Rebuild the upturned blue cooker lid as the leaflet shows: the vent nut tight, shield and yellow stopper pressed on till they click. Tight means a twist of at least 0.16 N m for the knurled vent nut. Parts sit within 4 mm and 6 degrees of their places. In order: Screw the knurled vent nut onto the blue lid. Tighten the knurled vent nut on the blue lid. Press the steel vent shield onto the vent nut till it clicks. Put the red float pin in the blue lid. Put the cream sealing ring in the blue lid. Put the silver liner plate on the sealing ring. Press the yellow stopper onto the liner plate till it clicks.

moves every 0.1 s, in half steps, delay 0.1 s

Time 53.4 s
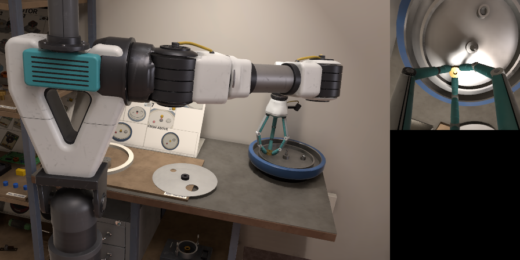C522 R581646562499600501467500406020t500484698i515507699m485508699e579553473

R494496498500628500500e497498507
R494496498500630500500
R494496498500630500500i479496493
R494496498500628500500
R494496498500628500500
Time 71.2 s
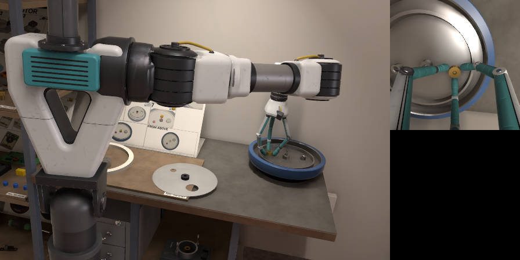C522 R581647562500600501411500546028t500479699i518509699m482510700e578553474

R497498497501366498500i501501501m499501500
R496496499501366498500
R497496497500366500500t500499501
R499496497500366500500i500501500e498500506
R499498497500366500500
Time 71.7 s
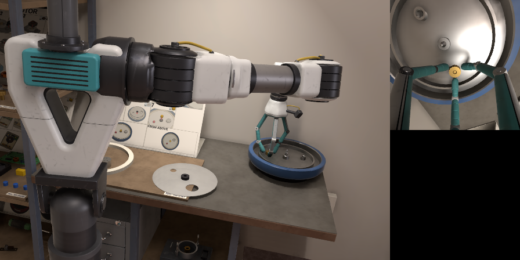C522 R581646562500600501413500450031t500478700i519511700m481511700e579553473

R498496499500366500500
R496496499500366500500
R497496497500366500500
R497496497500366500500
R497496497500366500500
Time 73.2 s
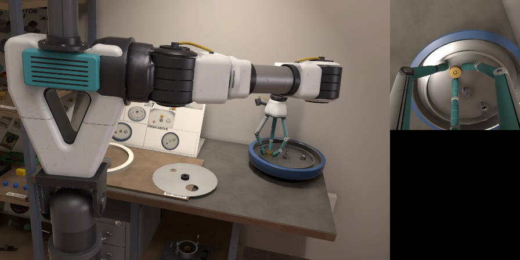C522 R580647561500600499594500535032t500478700i519511700m481511700e579554473

hold
hold
hold
hold
R496498499500502500500t500506500i495497500m505497500
R496498499500504500500
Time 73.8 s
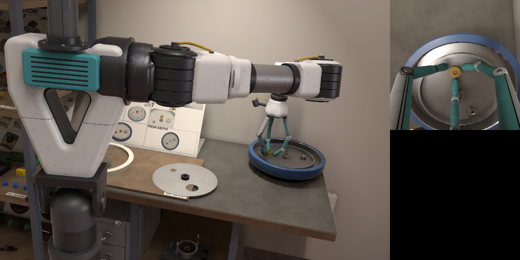C522 R581646561500600499585500552032t500478700i519511700m481511700e579553473

R496498499500508500500t500506500i495497500
R497496497500516500500t500501500i495497500m501499500
R499496497500534500500t500506498i494496498m507496498
R499498497500554500500t500513495i486492494m515491494
R497498497501584498500t500514495i483491493m517489493
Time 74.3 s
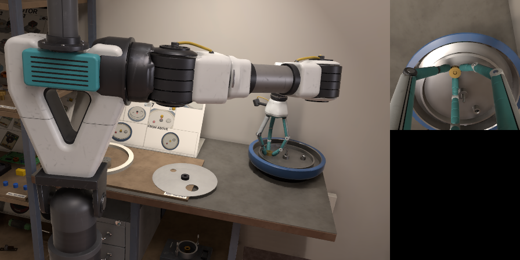C522 R580646561500600499592501540021t500483700i515508700m485510700e579553474

R497496497501608498500i483493493m515488493
R497496497501624498500
R499496497500630500500m514487494
R497496497500632500500e498498506
R497496497500632500500t500514495i480492492m516486492
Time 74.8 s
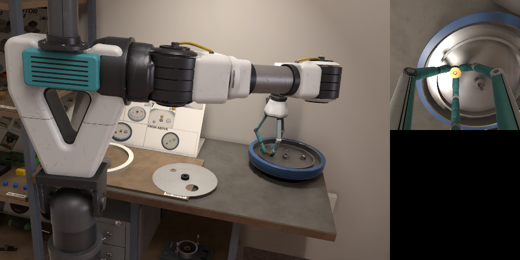C522 R580647561500600499595500468020t500484699i514507699m486510699e579554473

R497496497500632500500i481493493m515486493
R497496497500632500500t500515495i479492492m517485492
R497494497500632500500t500517494i477491491m519484491
R495494496501630498500t500518493i476490490m521483490
R495494496501630498500
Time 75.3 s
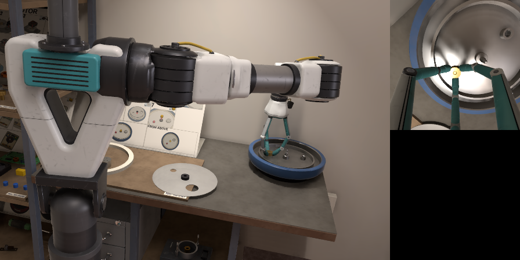C522 R581647562499600500515500401019t500484699i514508699m486509699e579553474

R494494498500630500500t500518494e497498507
R496494499500632500500
R496494499500632500500
R496494499500632500500
R496494499500628500500
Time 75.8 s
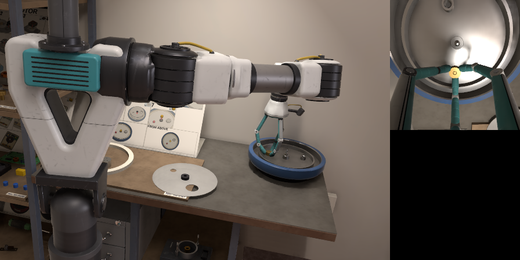C522 R581647562499600501433500426019t500484699i513508699m486509699e579553474

R496494499501612498500
R496494499501594498500
R496494499500580500500
R496494499500574500500i476492490m520482490e497496507
R496494499500572500500
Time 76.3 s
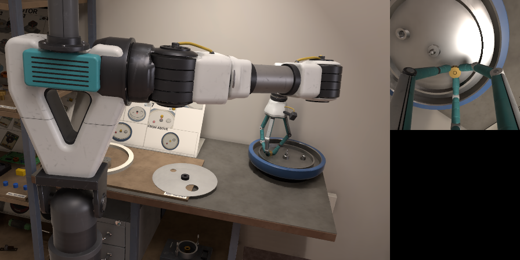C522 R581647562500600501400500497019t500484699i514507699m487510699e579553473

R496494499500572500500i474494490m518479490
R496494499500572500500
R497494497500572500500t500518494i472498490m516477490
R494494498500564500500
R494494498500554500500i470501490
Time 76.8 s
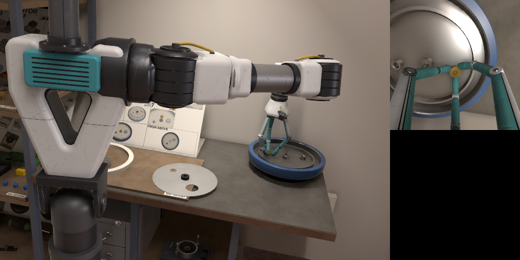C522 R581647562501600500415500553019t500485699i516503699m487509699e578553474

R494494498500536500500
Ri471504490m518478490
hold
Rt500516495i473505491m518475490
hold
R498494499501502498500
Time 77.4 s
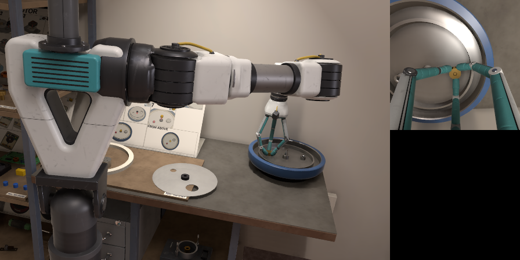C522 R581647561501600500428500569018t500486699i514502698m485511699e579553474

R498496499501514498500t500515495m518474489
R498496499500528500500
R499496497500538500500
R499494497500538500500
R499494497500528500500
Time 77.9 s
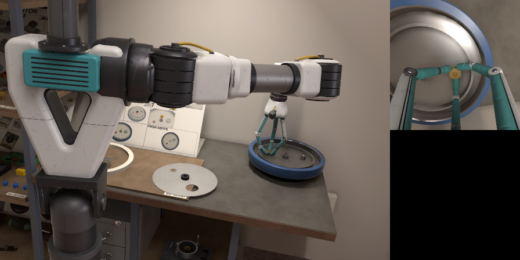C522 R581647561501600500437501577018t500486699i513502698m485512699e578553474

hold
hold
hold
hold
R499496497500516500500t500515495i473506491m519470488
R499496497500530500500i472506491
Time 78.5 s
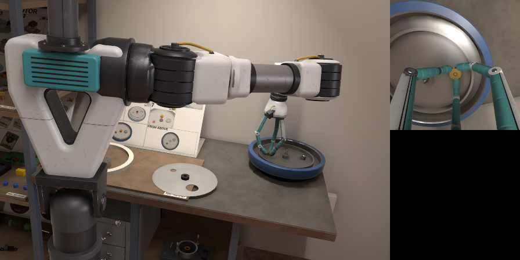C522 R581647561501600500446500584018t500487698i513502698m485513699e579553474

R499496497500540500500
R499496497500540500500
R500496496500528500500t500517494i474500491
hold
Ri477501492
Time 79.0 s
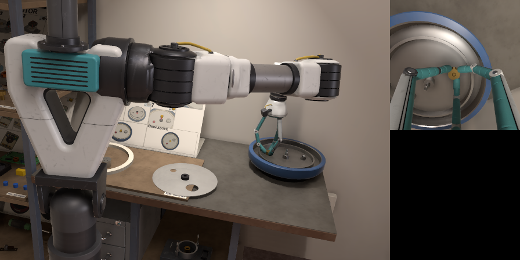C522 R580647562501600500466500594018t500485699i510507698m485513700e578553474

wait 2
Rt500509497i489500497m512487495
R502496494499494497500t500501500i500499500m500500501
R502496494499466497500t500499500i501501500m499500500
R501498496500436500500t500498500m498499500
R500498496500416500500t500497500i500501499m498499499e498498506
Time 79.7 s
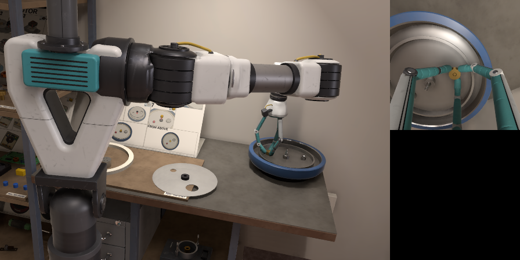C522 R581646562501600500465500594021t500485699i512507699m485516701e579553474

R499498497500408500500t500497500i501501500m497500500
R497496497500404500500t500497500i502501500m497501500
R496496499500410500500m498501500
R496496499500436500500t500499500i503501500m500499500
Rt500498500i503501500m501497499
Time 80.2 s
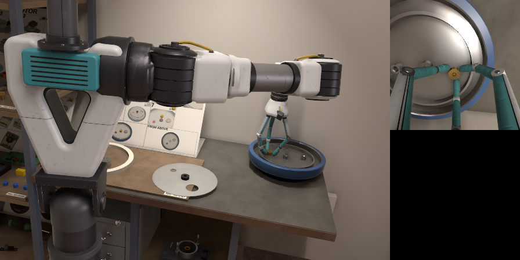C522 R581647562501600501416500555027t500481699i514510699m481515700e579553474

Ri504501500m501496499
hold
Rm500498500
Rt500502500i499499500m501498500
R497496497501502498500t500504500i497498500m503497500
R497496497501504498500m504497500
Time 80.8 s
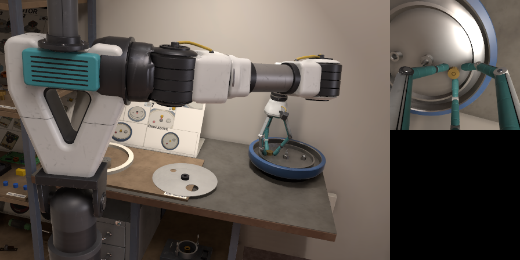C522 R581646562500600501407500536030t500479699i518511699m481512699e578553474

R499496497500508500500t500504500i497498500m500499500
R499498497500516500500t500499501i497498501m499500500
R499498497500534500500t500498500
R497498497500554500500t500498500i497498501
R497496497500574500500i495497500
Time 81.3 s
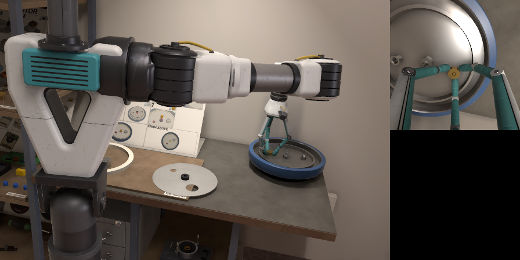C522 R581647562501600501409500543025t500481700i514508699m481511700e578553474

R497496497500586500500i495497500
R499496497500594500500t500503499i495498498m505497498
R499496497500594500500t500511497i486493494m514491495
R499498497500582500500t500517494i478489489m523486491e498498506
R500498496500562500500t500517494i475488488m524483490
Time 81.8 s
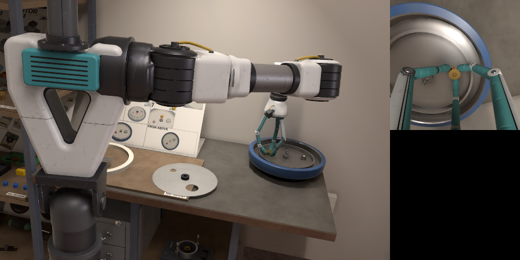C522 R581646562501600500454500589021t500484698i512504700m483513699e578553474

R501496496500538500500t500514495i475491489m522480490
Ri475493490m520478490
Ri475495490m518476490
Ri474496490
Ri474497490m517475490
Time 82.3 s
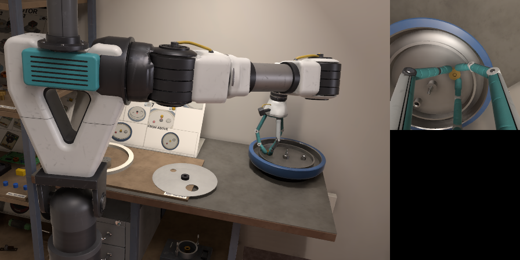C522 R580647562501600500482500598017t500487697i511500698m487516699e578552474

Rt500510496i481495493m513481493
Rt500503499i493499498m504493498
Rt500499500i501500500m499500500
Rt500499500i501501500m499501500
R500496496t500498500i501501500m498500500
Rt500498500i500501499m498500500
Rt500497500i501501499m497501500
Rt500499500i501501499
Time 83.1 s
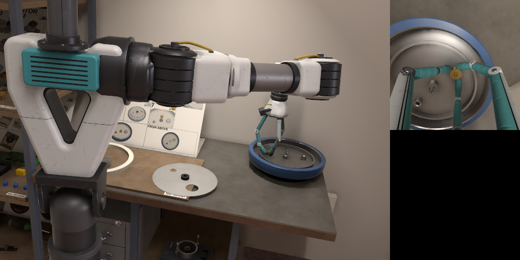C522 R581647561501600500482500598024t500484697i515502699m484518699e578552474

Rm499500500
Rm501499500
R497492497t500498501i503504501m501497500
R496470499t500496501i504507501m499495500
R494444498t500496501i504507501m498495500
R483414495501494498500t500497501
R464400488501488498500i501502500m499498500
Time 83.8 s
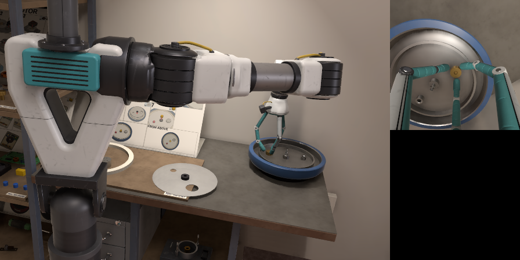C522 R581643561501600500481500598030t500479698i519509699m482514699e579551473

R428418482500476500500t500499501
R396448474500468500500i500501500
R373476473498460499500
R365492472498458499500e496494509
R362498473497456501500
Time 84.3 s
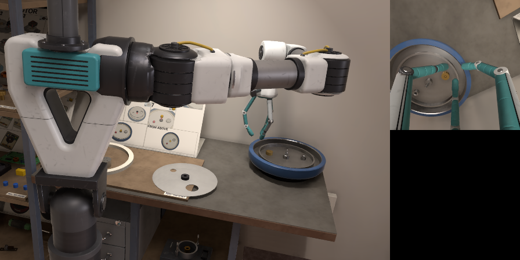C522 R568629559501600501467500594032t500478700i520511699m481512699e580548470

R363500472499456502500
R364502470499456502500
R362502469499456502500
R361502471499456502500
R364500470499456502500e475496548
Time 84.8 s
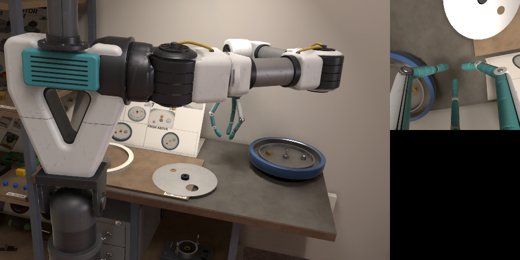C522 R536629553502600501436500577032t500478700i520511699m481512699e578547475

R364500470499456502500
R364500468500456500500
R364500470500456500500
R364500470500458500500
R364502470499458502500e444498570
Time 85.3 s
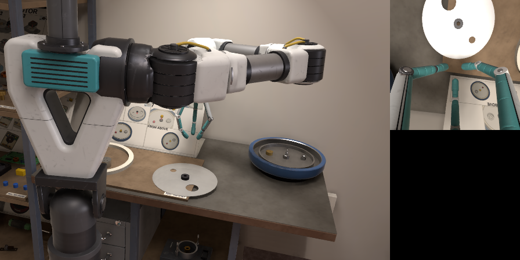C522 R509630548501600501416501554032t500478700i520511699m481512699e570546488

R364502468499456502500
R366502469499456502500
R365502470500456500500
R365502472500456500500
R363502472500456500500
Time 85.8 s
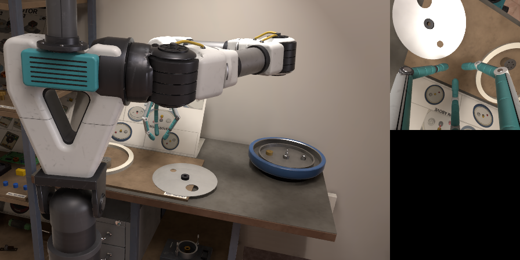C522 R477631542501600501402501521032t500478700i520511699m481512699e556546506

R364502470499458502500e401502566
R365504470499458502500
R371510473499458502500
R381518474500462500500
R413530481502472501500
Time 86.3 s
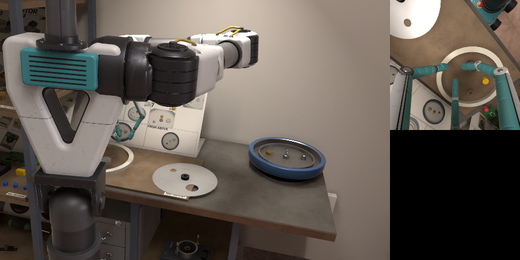C522 R450631537501600501400501491032t500478700i520511699m481512699e533547521

R449536486502484501500
R481528493
hold
R498502499
hold
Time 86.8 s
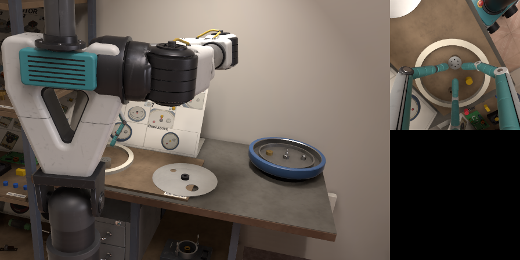C522 R436638535501600501403501475032t500478700i520511699m481512699e522550526

hold
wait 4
R499516497t500494500i505503500m495502500
R501532496t500489500i509506500m490505500
R502548494
R500552496m495503500
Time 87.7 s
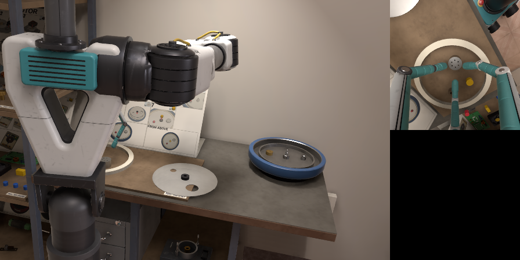C522 R436640535500600501403501475043t500472700i524514699m476514699e522552526

R500552496
R497548497
R499540497
R499528497
R499516497
